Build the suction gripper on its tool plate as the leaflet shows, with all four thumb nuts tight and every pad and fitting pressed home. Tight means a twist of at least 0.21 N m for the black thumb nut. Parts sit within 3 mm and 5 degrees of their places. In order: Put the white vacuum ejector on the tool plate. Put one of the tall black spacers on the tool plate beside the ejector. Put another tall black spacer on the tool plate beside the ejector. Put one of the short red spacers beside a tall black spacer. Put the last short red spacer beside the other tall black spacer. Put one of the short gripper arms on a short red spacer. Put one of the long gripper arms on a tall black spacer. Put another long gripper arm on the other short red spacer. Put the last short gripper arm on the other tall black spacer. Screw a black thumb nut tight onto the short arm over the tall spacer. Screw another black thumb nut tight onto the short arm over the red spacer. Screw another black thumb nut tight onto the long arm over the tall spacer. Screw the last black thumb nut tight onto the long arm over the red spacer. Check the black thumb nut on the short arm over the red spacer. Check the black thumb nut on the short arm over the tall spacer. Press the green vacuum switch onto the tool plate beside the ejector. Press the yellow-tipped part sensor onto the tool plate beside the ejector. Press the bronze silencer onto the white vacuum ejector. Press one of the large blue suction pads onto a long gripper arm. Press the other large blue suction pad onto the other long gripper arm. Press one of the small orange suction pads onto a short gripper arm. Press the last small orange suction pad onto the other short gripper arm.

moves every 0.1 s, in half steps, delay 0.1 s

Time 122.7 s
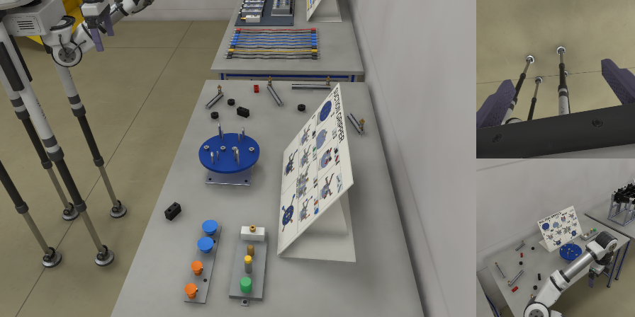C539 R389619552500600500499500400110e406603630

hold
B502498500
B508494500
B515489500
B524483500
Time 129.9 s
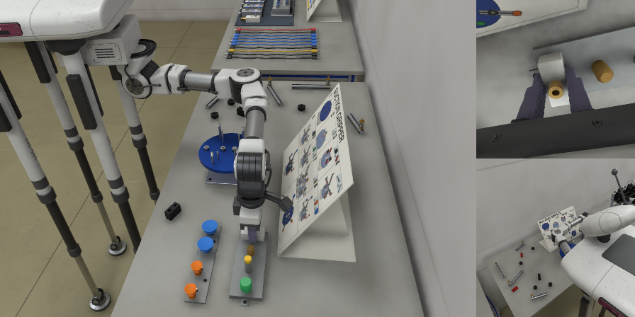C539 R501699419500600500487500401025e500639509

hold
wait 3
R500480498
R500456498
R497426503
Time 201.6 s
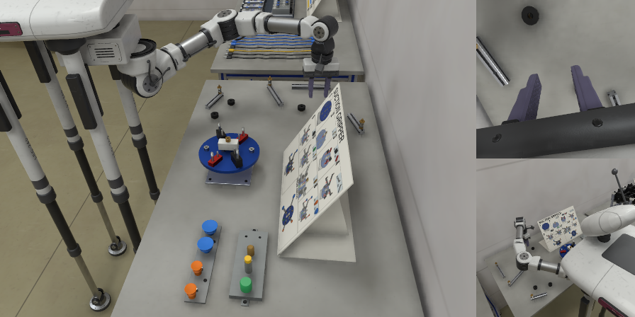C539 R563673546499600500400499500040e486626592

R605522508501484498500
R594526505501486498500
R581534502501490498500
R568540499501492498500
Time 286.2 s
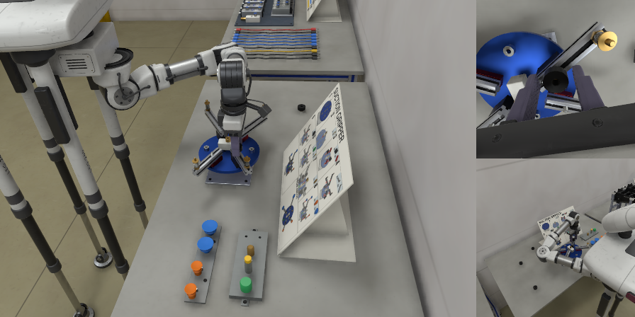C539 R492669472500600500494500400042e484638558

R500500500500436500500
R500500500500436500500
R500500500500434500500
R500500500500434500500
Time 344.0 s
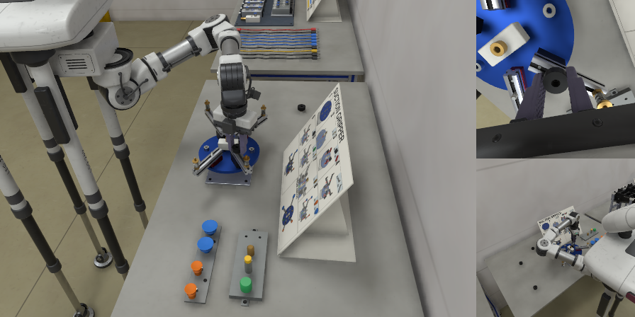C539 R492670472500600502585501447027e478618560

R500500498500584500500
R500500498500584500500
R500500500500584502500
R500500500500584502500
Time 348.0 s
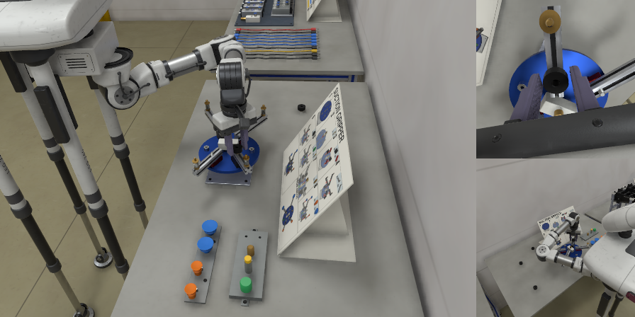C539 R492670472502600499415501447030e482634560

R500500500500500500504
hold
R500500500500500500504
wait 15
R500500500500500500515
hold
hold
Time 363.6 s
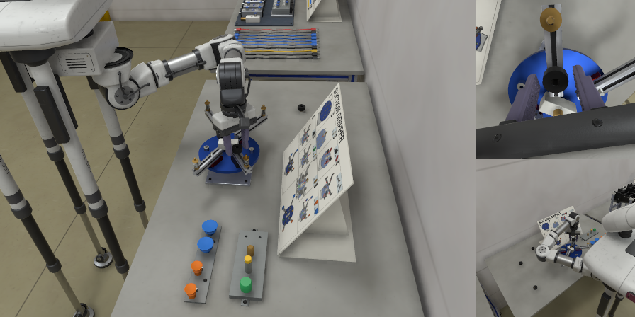C539 R492671472502600499417501444043e482633560

R500500500498436500500
R502500500498436500500
R502500500498436500500
R500500498500434500500
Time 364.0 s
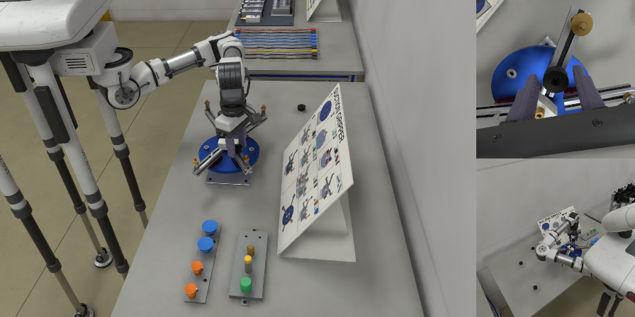C539 R492671472502600499448500414043e481630561

R500500500500434502500
R500500500499436502500
R500500500498436500500
R500500500500436500500
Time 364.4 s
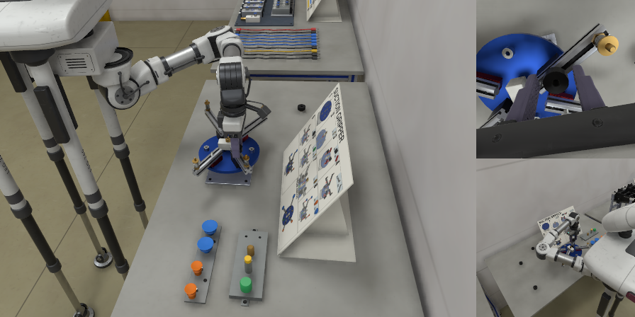C539 R492671472502600499493499400043e481627561

R500498500500436500500
R500500500498436500500
R498500500498436500500
R500500500500434500500
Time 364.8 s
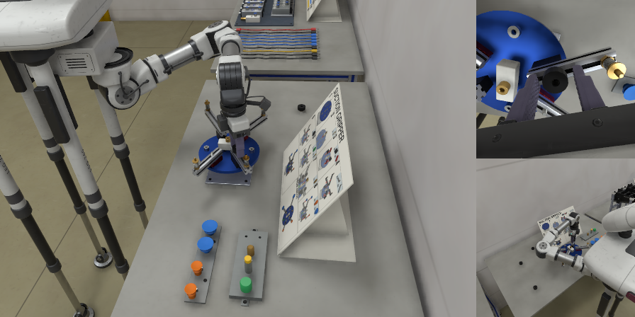C539 R492671472502600500543499410043e479622561

R500500500500434500500
R500500500498436500500
R500500500498436500500
R500500500498436500500
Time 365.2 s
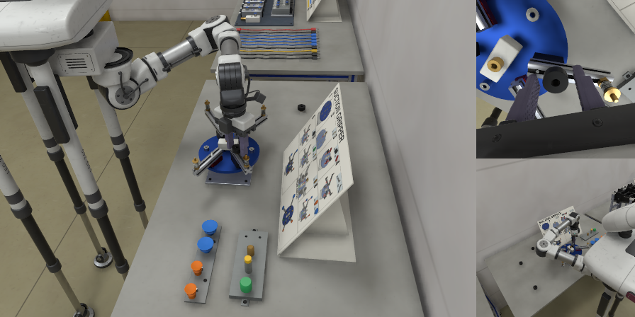C539 R492671472502600500576499435043e478618561

R500500500500436500500
R498500500500436502500
R500500500499436502500
R500500500498436500500
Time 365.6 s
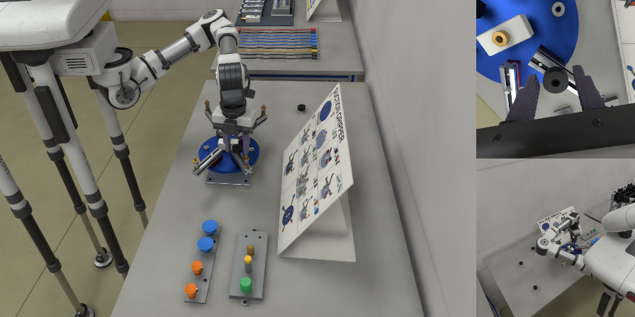C539 R492671472501600500597499475043e477614561

R500498500500434500500
R500498500500434500500
R502500500498436500500
R500500502498436500500
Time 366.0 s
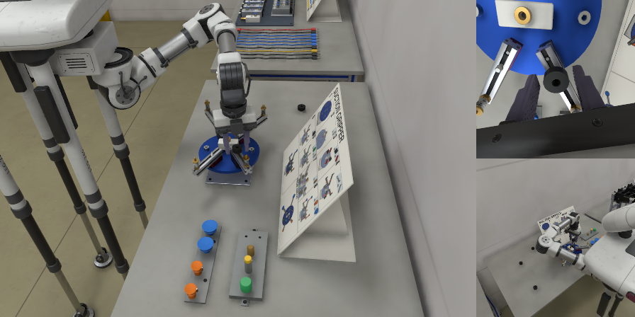C539 R492670472501600500598499522043e475609561

R500500500500450500500
R500500500500474500500
hold
hold
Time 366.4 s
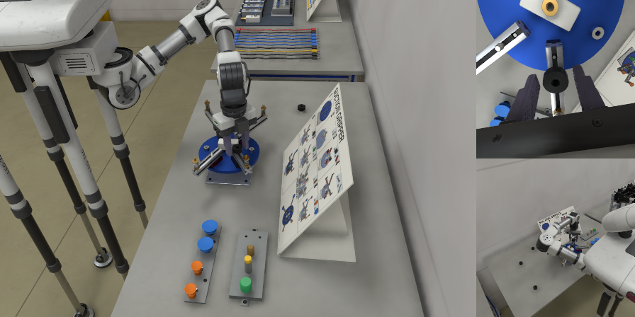C539 R492671472501600500584500553043e473605560

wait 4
R500500500500500500493
hold
hold
R500500500500500500504
hold
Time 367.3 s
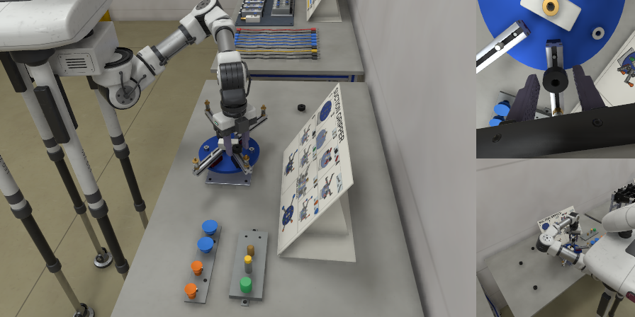C539 R492671472500600500584500554040e473605561

R500500500500500500493
hold
hold
R500500500500500500504
hold
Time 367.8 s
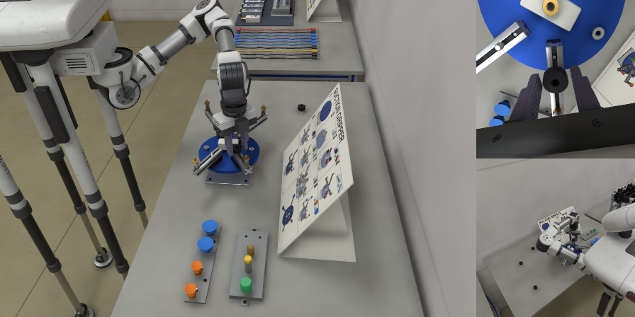C539 R492671472500600500584500554034e473605561

R500500500500500500493
hold
hold
hold
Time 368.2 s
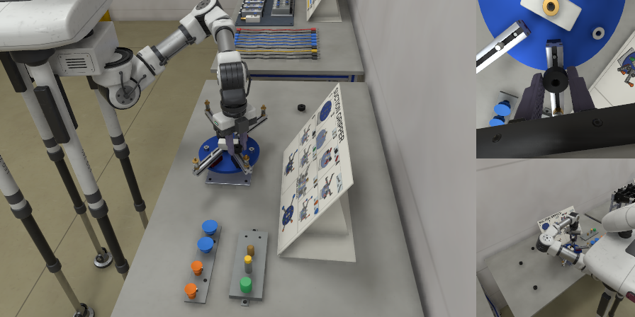C539 R492670472500600500584500554030e473605561

hold
R500500500500500500493
R500500500500500500504
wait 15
R500500500500518500500
R500500500502550500500
R502500500502574500500
R500500500502572500500
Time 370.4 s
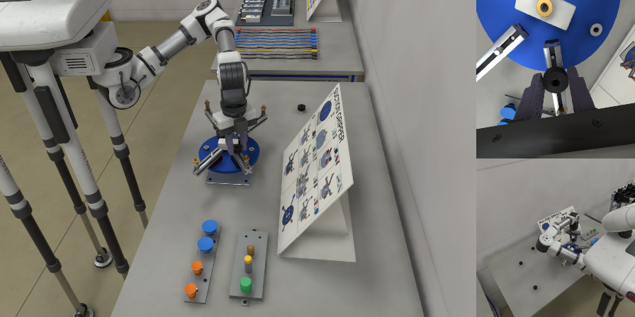C539 R492670472501600500591500540030e474607561

R502500500500552498500
R500500500500534498504
R500500500502528500500
R500500500502530500500
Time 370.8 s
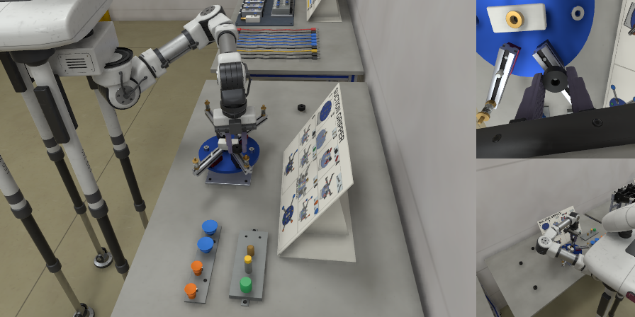C539 R492670472501600499600499502028e476611561

R500500500500530500500
R500500500500528498500
R500500500500528498504
R500500500500530500500
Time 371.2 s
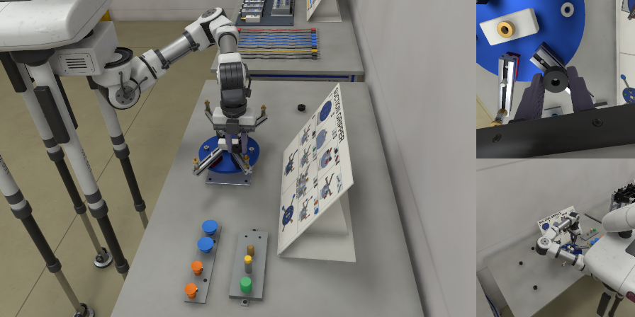C539 R492670472501600500598499483030e476613561

R500500500500490500500
hold
hold
hold
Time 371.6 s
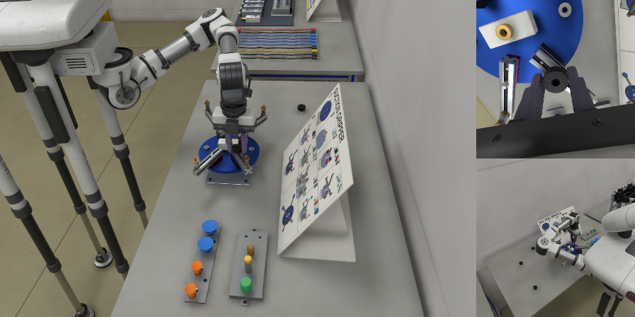C539 R492670472501600500598499482030e476613561

hold
R500500500500500500514
hold
hold
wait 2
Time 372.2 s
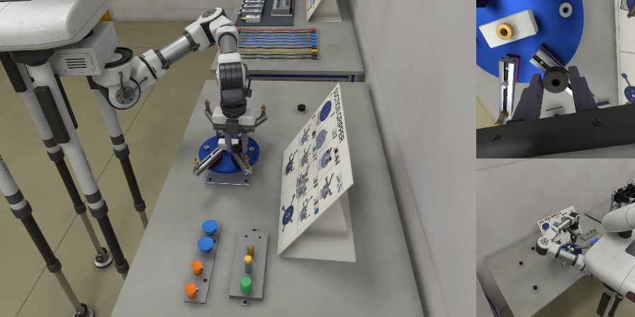C539 R492670472501600500598499482040e476613561

hold
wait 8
R500500500500486500500
R500500500500462500500
R500500500500442500500
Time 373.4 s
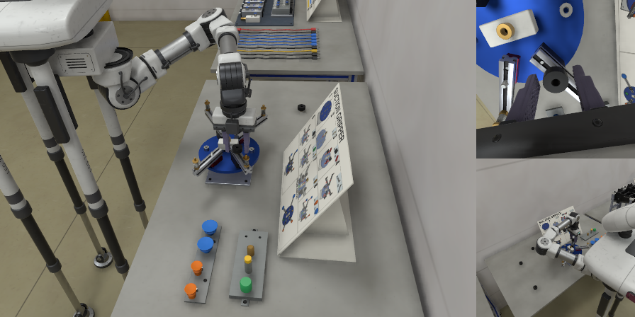C539 R492670472501600500599499485043e476613561

R500500500498436500500
R500500500498436500500
R500500502500436500500
R498500500500448500500
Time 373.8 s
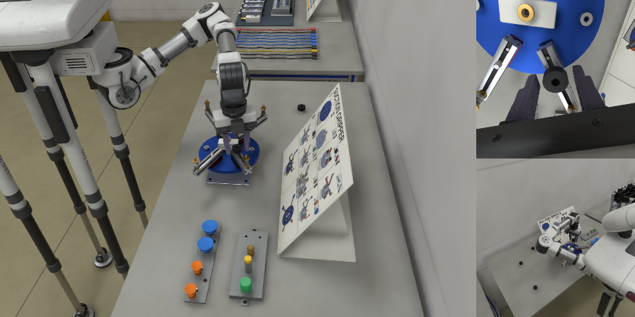C539 R492670472501600500596499528043e474608561

hold
hold
R500500500500500500500
hold
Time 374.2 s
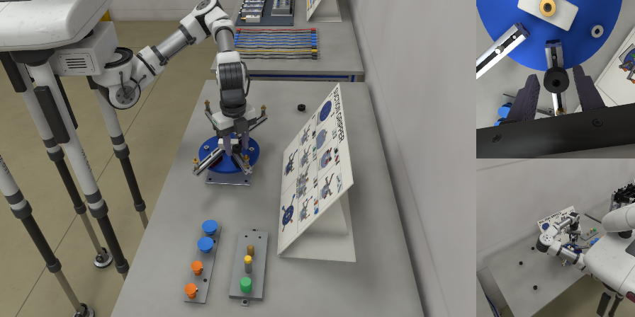C539 R491670472501600500587499549043e473606561

hold
R502500501
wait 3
R500500500500500500460
R500500500500500500460
R500500500500500500460
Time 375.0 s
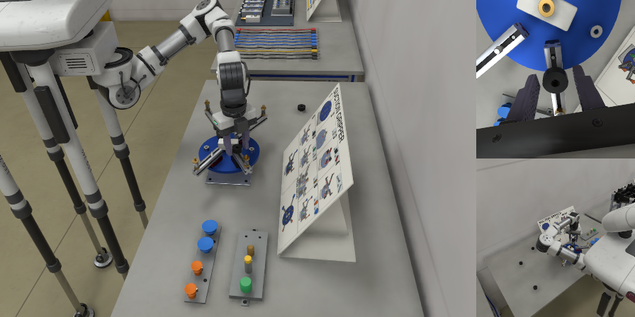C539 R492670472501600500587499549043e473606561

hold
R500500500500500500469
R500500500
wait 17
R500500500500504500500
R500500500500514500500
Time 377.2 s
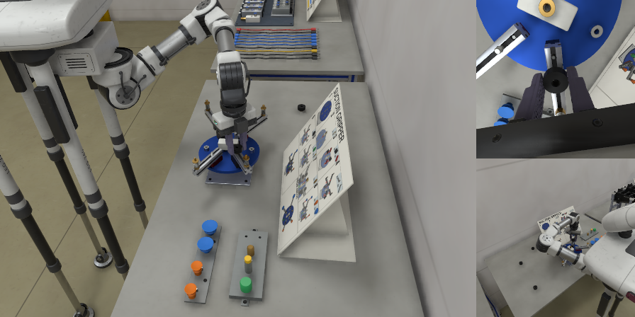C539 R492670472501600500587499549029e473606561

R500500500500522500500
R500500500500522500500
R500500500500516500500
R500500500500510500500
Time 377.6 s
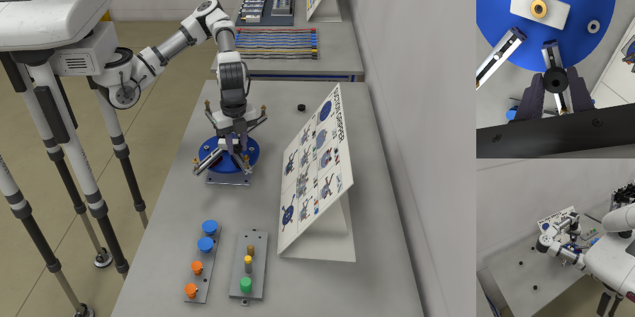C539 R492670472501600500592500538029e474607561

R500500500500508500500
R500500500500508500500
R500500500500510500500
R500500500500510500500
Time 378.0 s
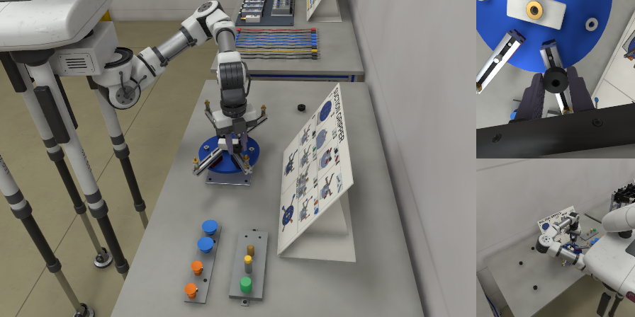C539 R492670472501600499594500533029e474608561

R500500500502508500500
R500500500502508500500
R500500500500512500500
R500500500500518500500
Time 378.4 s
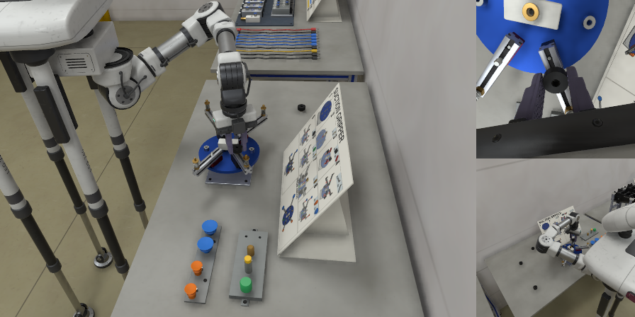C539 R492670472501600500596499528029e474608561

R500500500500522500500
R500500500500524500500
R500500500500524500500
R500500500500522500500
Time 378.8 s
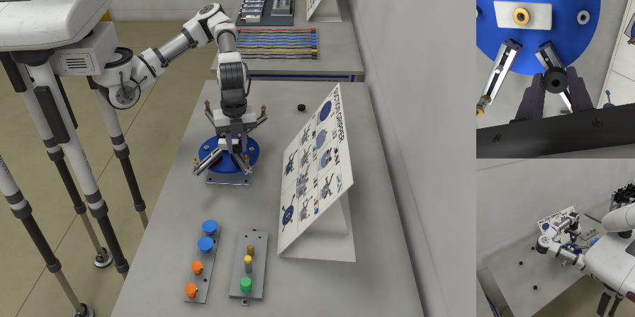C539 R492670472500600500599500510028e475610561

R500500500500522500500
R500500500500524500500
R500500500500498500500
hold
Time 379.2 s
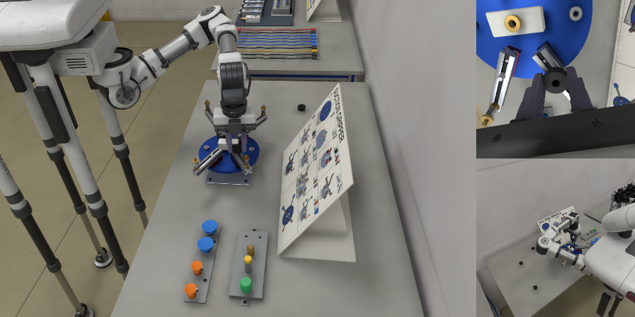C539 R492670472500600500600500499027e476612561

hold
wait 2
R500500500500498500516
hold
hold
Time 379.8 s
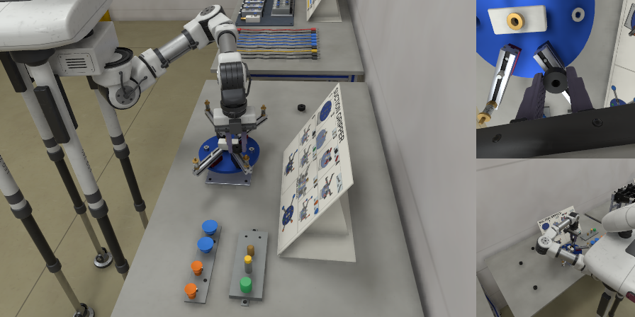C539 R492670472500600500600500504027e475611561

hold
hold
hold
hold
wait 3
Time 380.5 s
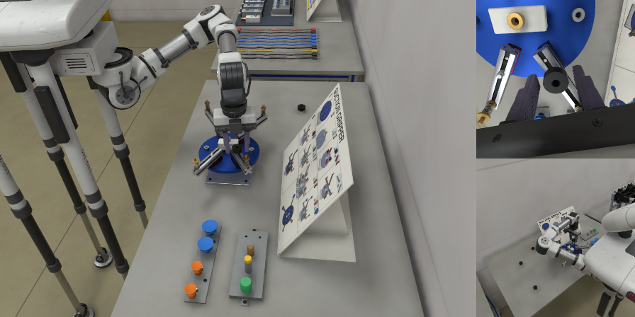C539 R492670472500600500600500505043e475611561

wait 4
R500478500e504510499
R500452502e506514499
R501428510500494502500
R500422523500486502500
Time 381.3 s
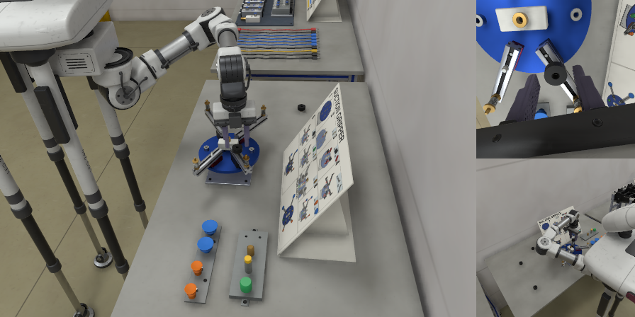C539 R492664472500600500600500505043e476613562

R497446538502474500500
R496480549502466500500
R496498557500462500500
R494500559500462500504
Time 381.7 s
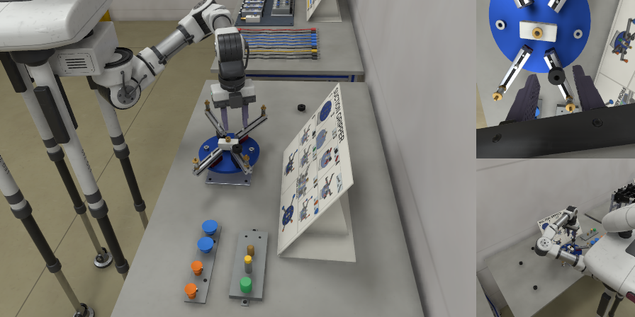C539 R491655482500600500596500528043e469607569

R493500562500462500500
R494502559500462502500
R494502559500462502500
R494502557500462500504
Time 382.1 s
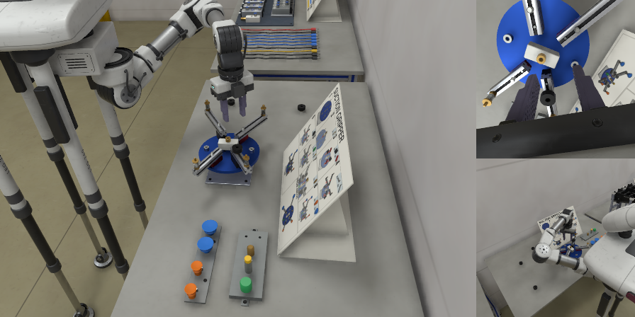C539 R490655495500600500585500553047e460606579

R494500557500462500497e457502542
R495500555500460500500e467518539
R495500555500460500500e471530538
R493500555500462500500
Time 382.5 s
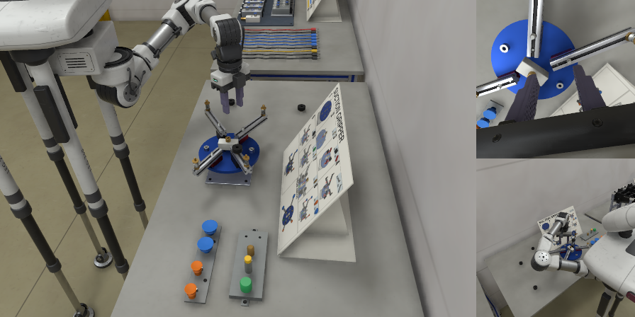C539 R489655506500600499567500575044e452609588

R496498559502462500500
R498498558502462500500
R499502560500462502500
R499502560500462502500
